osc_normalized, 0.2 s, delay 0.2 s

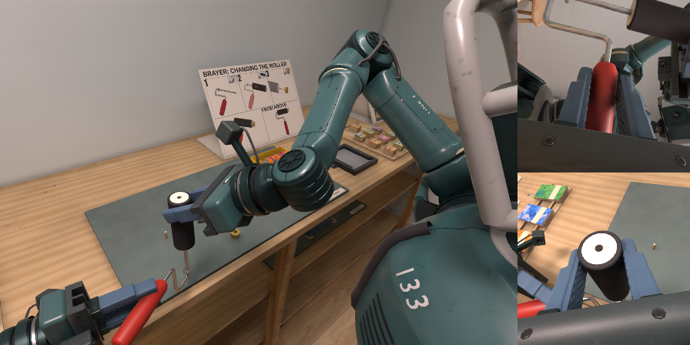R 439 56 1004, 84 22 -51, 25 -97 0, 34. L 418 147 904, -41 -91 2, 3 1 100, 24. Base. Camera 160 284 1301, 44 -72 -54, -82 -56 7

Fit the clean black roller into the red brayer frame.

[-0.005, -0.003, -0.133, 0.000, 0.000, 0.000, 0.56, 0.000, 0.000, 0.000, 0.000, 0.000, 0.000, 0.84, 0.000, 0.000, 0.000]
